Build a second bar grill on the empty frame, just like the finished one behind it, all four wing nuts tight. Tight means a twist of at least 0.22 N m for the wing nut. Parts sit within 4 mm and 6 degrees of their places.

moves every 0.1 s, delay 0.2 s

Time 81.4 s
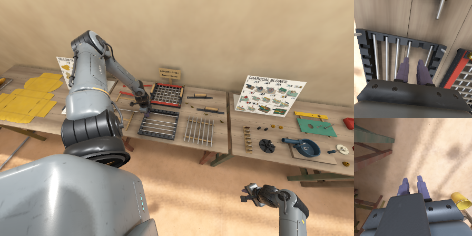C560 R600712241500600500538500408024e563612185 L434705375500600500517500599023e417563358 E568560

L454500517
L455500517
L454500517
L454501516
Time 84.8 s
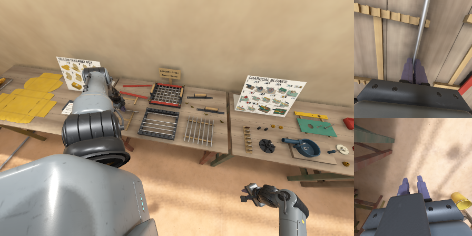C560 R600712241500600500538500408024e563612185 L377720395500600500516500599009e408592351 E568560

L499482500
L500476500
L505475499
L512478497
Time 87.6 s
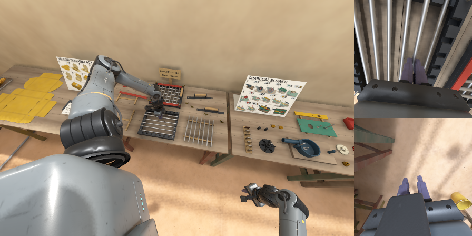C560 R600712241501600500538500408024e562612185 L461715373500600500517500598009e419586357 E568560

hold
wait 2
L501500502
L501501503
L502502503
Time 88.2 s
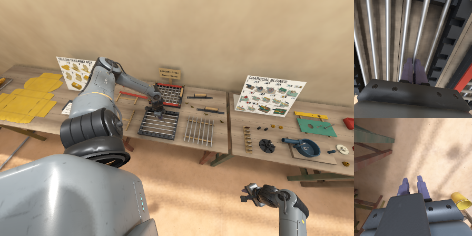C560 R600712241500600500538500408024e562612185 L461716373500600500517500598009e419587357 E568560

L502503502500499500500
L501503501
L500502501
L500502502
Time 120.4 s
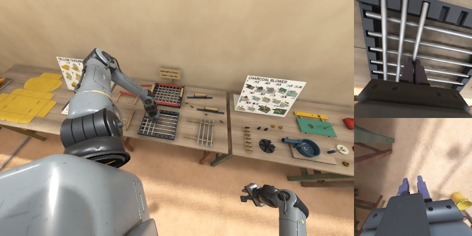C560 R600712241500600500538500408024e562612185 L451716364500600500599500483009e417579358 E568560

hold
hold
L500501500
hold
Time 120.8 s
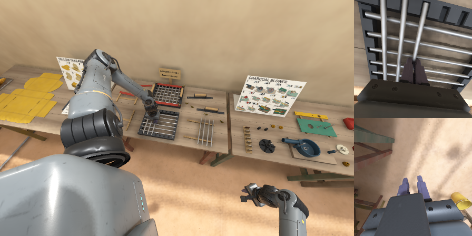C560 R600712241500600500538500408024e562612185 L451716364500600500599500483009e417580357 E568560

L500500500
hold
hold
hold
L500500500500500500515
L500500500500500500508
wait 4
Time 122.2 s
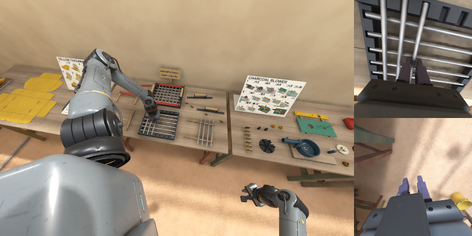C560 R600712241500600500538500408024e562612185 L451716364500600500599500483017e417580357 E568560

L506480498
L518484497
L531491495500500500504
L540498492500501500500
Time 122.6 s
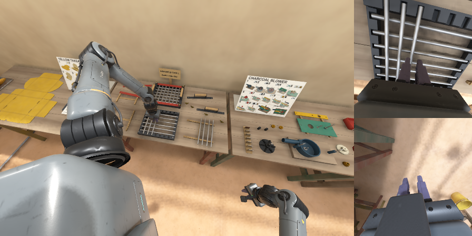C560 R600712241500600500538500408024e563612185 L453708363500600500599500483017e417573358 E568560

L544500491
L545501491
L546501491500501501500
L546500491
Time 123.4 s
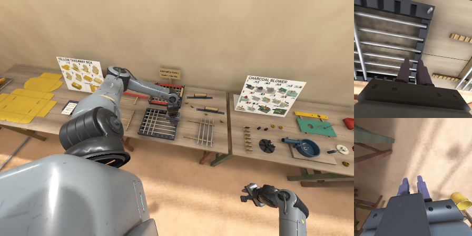C560 R600712241501600500538500408024e562612185 L491707356500600500598500481021e427597356 E568560

L546501492500501500504
L546501491
L546500490
L546500489
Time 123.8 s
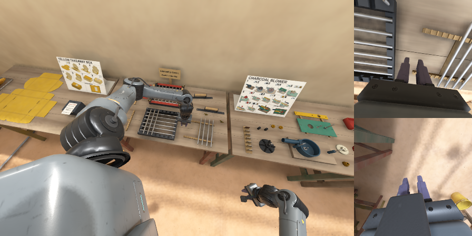C560 R600712241501600500538500408024e562612185 L512707353500600500598500480021e442610353 E568560

L545501490501501500500
L541501491
L534503493500501500500
L523509496500500500503
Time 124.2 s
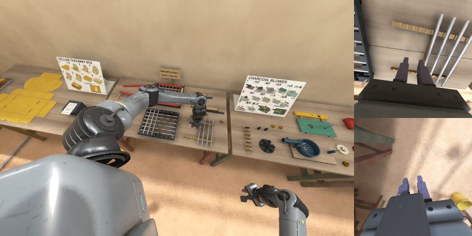C560 R600712241501600500538500408024e562612185 L530708349500600500598500479025e460616347 E568560

L514513498
L506513499
L502509500
L500504500500501500503
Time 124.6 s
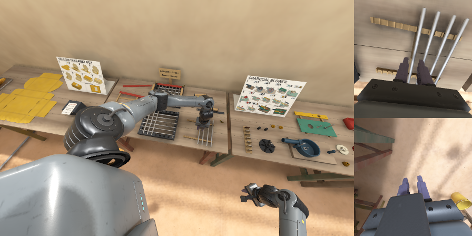C560 R600712241501600500538500408024e562612185 L541712347500600500598500479025e472618342 E568560

L500501500500500500496
hold
hold
hold
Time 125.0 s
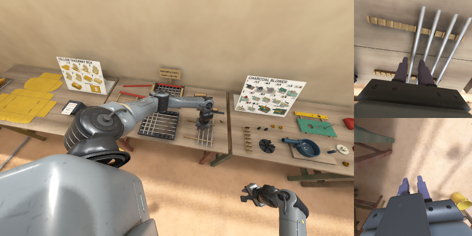C560 R600712241500600500538500408024e562612185 L541713347500600500598500478028e473619341 E568560

hold
L499503502
L499507503500501499500
L499510502
L499511501
L500510500
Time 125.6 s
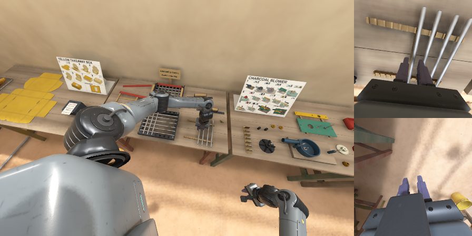C560 R600712241500600500538500408024e562612185 L541714347500600500598500479024e473619341 E568560

L500507500
L500504500
hold
hold
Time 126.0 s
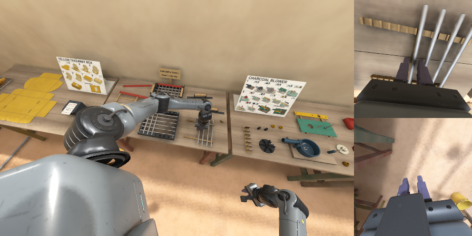C560 R600712241500600500538500408024e562612185 L541719348501600500598499478024e473620340 E568560

L500500500500500500476
hold
hold
hold
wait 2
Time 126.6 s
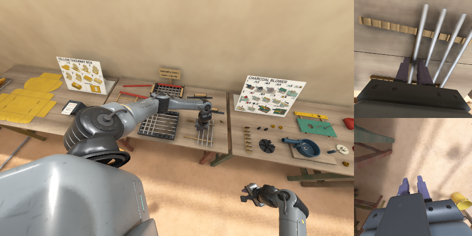C560 R600712241500600500538500408024e562612185 L541719348501600500598499478017e473620340 E568560

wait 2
L500496500
L500491499
L500483500
L500476501
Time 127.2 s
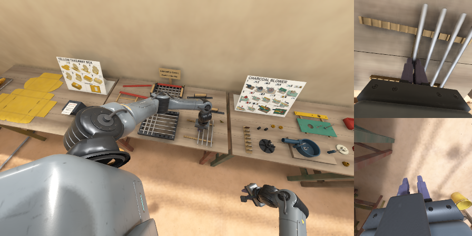C560 R600712241500600500538500408024e562612185 L541719348501600500598499478009e473620340 E568560

L498473502
L493475503
L481483504
L469491506500499501500e471489516
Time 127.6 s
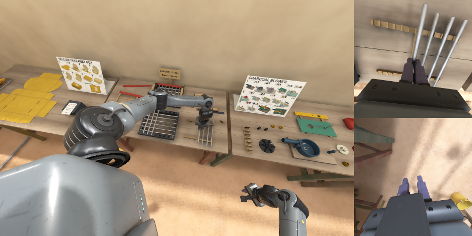C560 R600712241500600500538500408024e562612185 L541711348501600500598499478009e471618343 E568560

L459496508e465485518
L455498509500499500500e460485516
L454500509
L454500509499499500500
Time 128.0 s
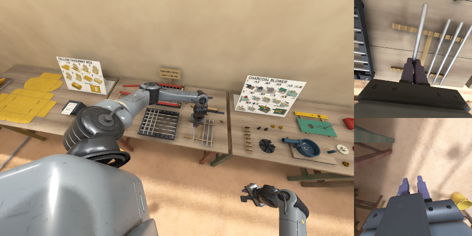C560 R600712241500600500538500408024e562612185 L528704350500600501598500479009e459613350 E568560

L455499509
L456499509500499500500
L455499509
L455500508
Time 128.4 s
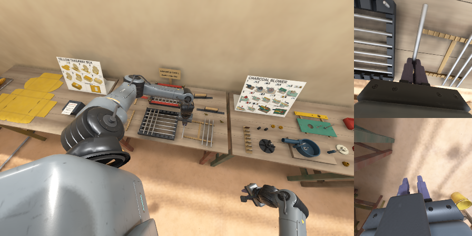C560 R600712241500600500538500408024e562613185 L508704354500600500598500480009e441606355 E568560

L455500509500499500500
L455500508
L454500508500499501500
L454500507
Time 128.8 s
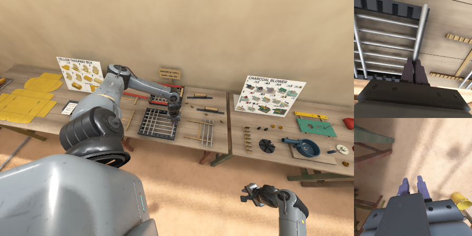C560 R600712241500600500538500408024e562613185 L488705357500600501598500481009e427594357 E568560

L458500507500499500500
L463501507
L473504506
L482509504
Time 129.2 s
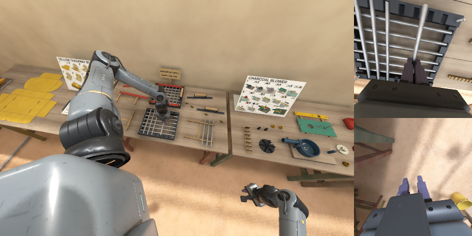C560 R600712241500600500538500408024e562613185 L471705360500600501598500482009e419580358 E568560

L490513502
L496514501
L499513501
L500510501
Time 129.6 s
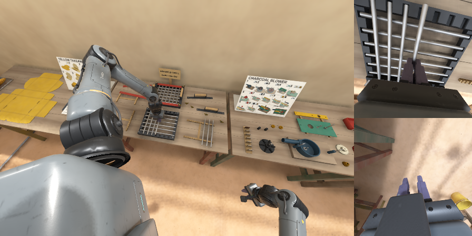C560 R600712241500600500538500408024e562613185 L460709362500600501599500483009e418577358 E568560

L500505500
hold
hold
L501500500
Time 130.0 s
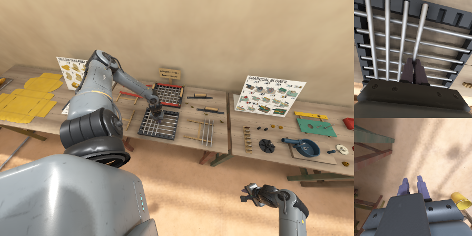C560 R600712241500600500538500408024e562613185 L459713362500600501599500483009e418581358 E568560

L501501500499499500500
L501503500
L500504500
L500504500
L500504500
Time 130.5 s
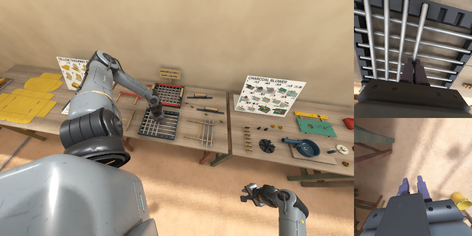C560 R600712241500600500538500408024e562613185 L460714362500600500599500484009e418582358 E568560

L500503499
L500502499
L500502499
L500503499
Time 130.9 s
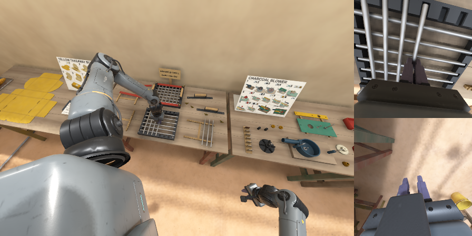C560 R600712241500600500538500408024e562613185 L460715362500600500599500484009e418583357 E568560

hold
L500501499
hold
hold
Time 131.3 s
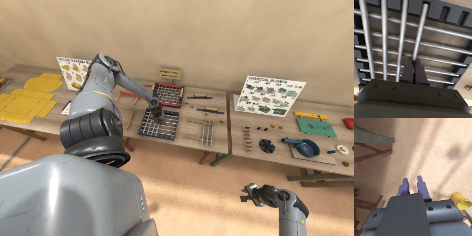C560 R600712241500600500538500408024e562613185 L460716362500600500599500484009e418584357 E568560

L500501499499500500515
L500501499499500500508
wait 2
L500500500500500500500
hold
L499497501
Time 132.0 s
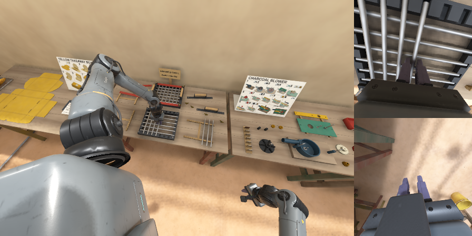C560 R600712241500600500538500408024e562613185 L460717362500600500599500483017e418585357 E568560

L499494501
L500488501
L501481500
L509480499
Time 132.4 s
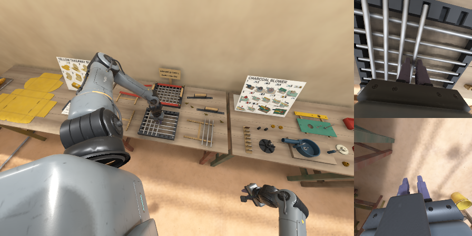C560 R600712241500600500538500408024e562613185 L459715362500600500599500483017e418583357 E568560

L523484496
L535491492500501500504
L542496491
L545499490
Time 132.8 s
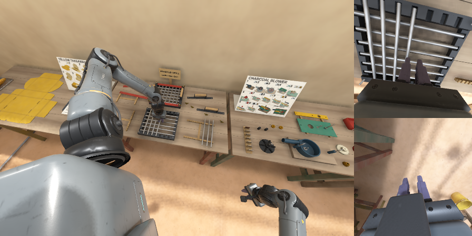C560 R600712241500600500538500408024e562613185 L466707361500600500599500483017e418579358 E568560

L546501491500501500500
L546501491
L546501491
L546500491500501501500
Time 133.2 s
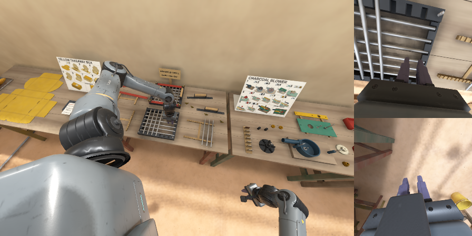C560 R600712241501600500538500408024e562613185 L483707358500600500598500482021e424592357 E568560

L546500491
L546500491500501500500
L546501491
L546501491500501500504
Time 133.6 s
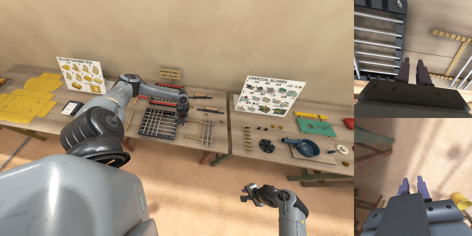C560 R600712241501600500538500408024e562613185 L504707354500600500598500481021e438606355 E568560

L545500490
L545499490
L546500491
L544501491500501500503
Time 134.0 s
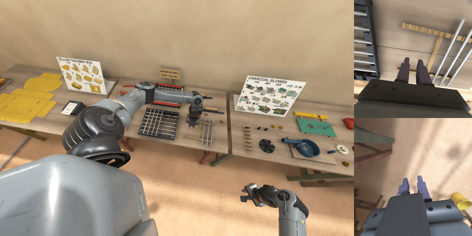C560 R600712241501600500538500408024e562613185 L526707349500600499598500480021e455614350 E568560

L540502491
L531505493
L521512495
L511515497
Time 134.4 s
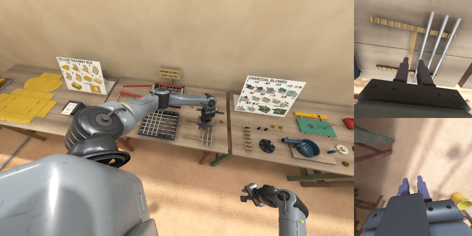C560 R600712241501600500538500408024e562613185 L545708346500600499598500479025e474616343 E568560

L504512498
L501507500
L500503500500501499500
L500501500
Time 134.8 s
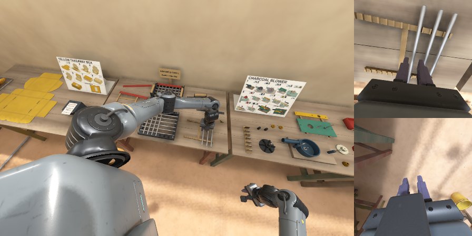C560 R600712241500600500538500408024e562613185 L549713345500600499598500479024e481617338 E568560

hold
hold
L500504501501500500500
L500508502
L500511502
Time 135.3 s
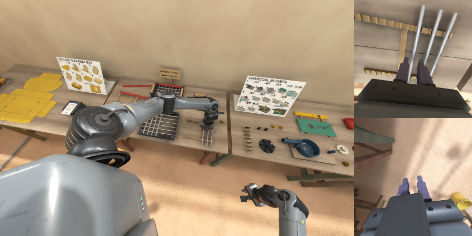C560 R600712241500600500538500408024e562613185 L549713345500600499598499478024e481618338 E568560

L501511502
L500510501501499500500
L500508500
L500504500500500500500
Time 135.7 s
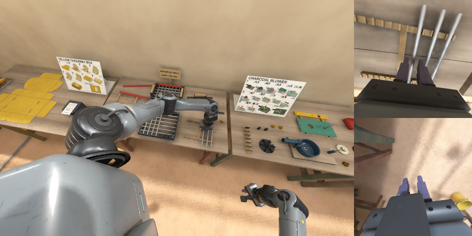C560 R600712241500600500538500408024e562613185 L549718346500600500598500478024e482619337 E568560

L500501501
hold
L500500500500500500476
hold
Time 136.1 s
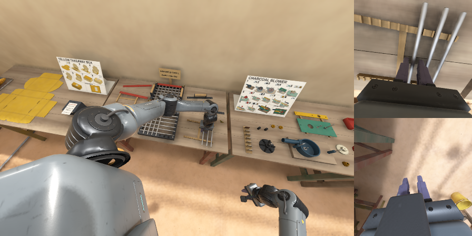C560 R600712241500600500538500408024e562613185 L549720346500600500598500478024e483619336 E568560

hold
hold
hold
hold
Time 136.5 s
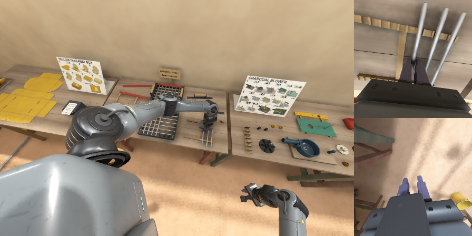C560 R600712241500600500538500408024e562613185 L549720346500600500598500478010e483619336 E568560

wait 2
L500495500
L500490500
L500482501
L499475501
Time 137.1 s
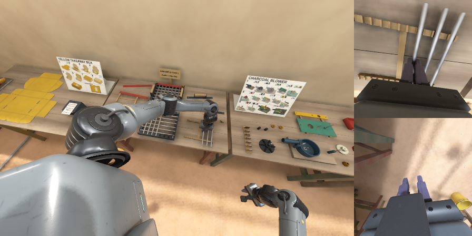C560 R600712240500600500538500408024e562613185 L549718345500600500598500478009e483619336 E568560

L498472502
L494474502
L481483504
L469491506500499501500
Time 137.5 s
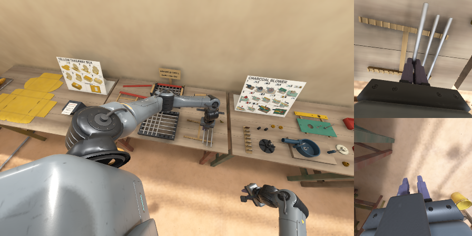C560 R600712241500600500538500408024e562613185 L549709346501600501598500478009e480616340 E568560

L459497508e463492520
L456499509e459489520
L454500509499499500500e457489517
L454500508
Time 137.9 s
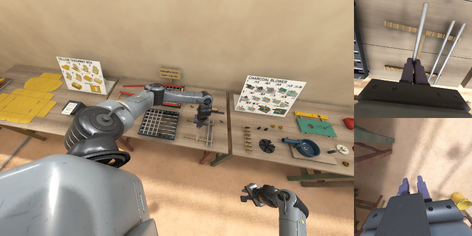C560 R600712240500600500538500408024e562612185 L534704349500600501598500479009e467614347 E568560

L454500508
L455500508500499500500
L455500509
L454500509
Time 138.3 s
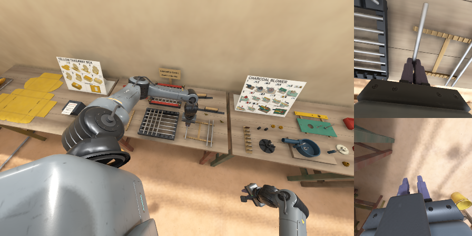C560 R600712241500600500538500408024e562612185 L514704352500600500598500480009e448608354 E568560

L455500509500499500500
L455500509
L455499508
L456498508500499500500
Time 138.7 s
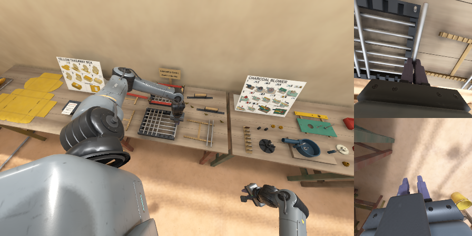C560 R600712241500600500538500408024e562612185 L494704356500600501598500482009e432599357 E568560

L459499508
L464501507
L472506505
L481510504
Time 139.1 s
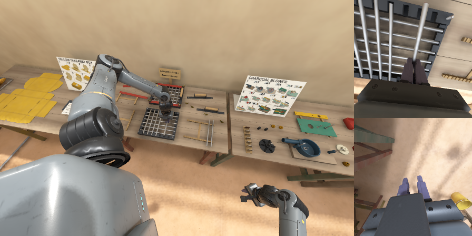C560 R600712241500600500538500408024e562612185 L475704359500600501599500483009e422585358 E568560

L489513503
L496514502500499500500
L499513501
L500510500
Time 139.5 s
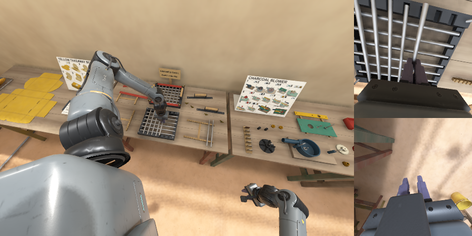C560 R600712241500600500538500408024e562612185 L468708361500600501599500483009e419582358 E568560

L500505501
hold
hold
hold
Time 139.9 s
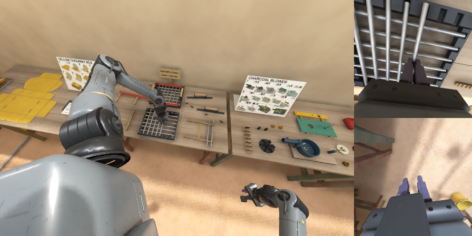C560 R600712241500600500538500408024e562612185 L468713361500600501599500484009e420585358 E568560

L500500500
L500502499500501500500
L501503499
L501504499
L500504500
L499503500
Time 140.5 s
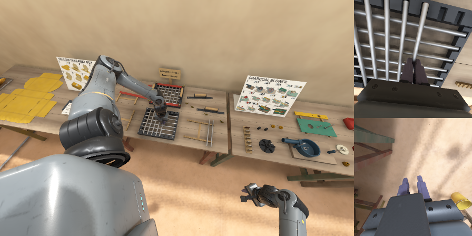C560 R600712241500600500538500408024e562612185 L468714361500600501599500483009e420586357 E568560

L500503500
L500504500
hold
L500503500
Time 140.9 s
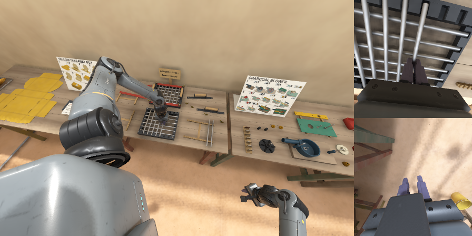C560 R600712241500600500538500408024e562612185 L468715360500600500599500483009e420588357 E568560

L500504500
L500500500500500500500
hold
hold
hold
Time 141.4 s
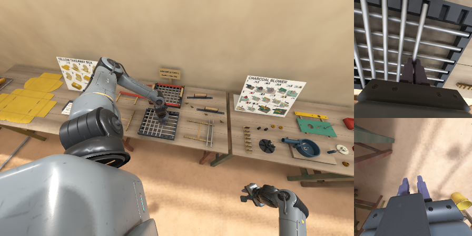C560 R600712241500600500538500408024e562613185 L468715360500600500599500483009e421588357 E568560

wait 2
L500500500501500499500
L500499501
hold
L500501501
L500502501
